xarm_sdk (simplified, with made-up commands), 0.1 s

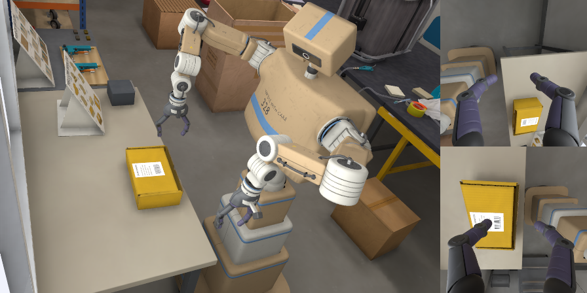R 379 -216 1000, 1 0 -100, -100 7 -1, 76, tips 0 -47 146, 0 46 147. L 361 271 1035, 18 -1 -98, 98 0 18, 59, tips 0 38 146, 0 -38 147. Base. Camera 879 869 1942, -44 -65 -62, -89 40 21
right.set_servo_cartesian([379.4, -216.4, 999.6, -179.5, -0.1, -94.2])
right.set_gripper_position(514)
right.move_thumb(0.0, -47.2, 146.0)
right.move_index(0.0, 45.7, 146.8)
left.set_servo_cartesian([361.2, 270.9, 1035.3, 169.9, 0.4, 89.7])
left.set_gripper_position(397)
left.move_thumb(0.0, 37.9, 145.9)
left.move_index(0.0, -37.6, 146.6)
base.move(0.0, 0.0, 0.0)

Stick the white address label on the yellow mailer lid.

right.set_servo_cartesian([346.7, -246.4, 1018.3, -180.2, -0.4, -94.3])
right.set_gripper_position(616)
right.move_thumb(0.0, -54.2, 146.0)
right.move_index(0.0, 50.7, 146.8)
left.set_servo_cartesian([361.1, 270.4, 1035.5, 169.9, 0.4, 89.7])
left.set_gripper_position(399)
left.move_thumb(0.0, 38.2, 146.0)
left.move_index(0.0, -38.2, 146.7)
base.move(0.0, 0.1, 0.0)
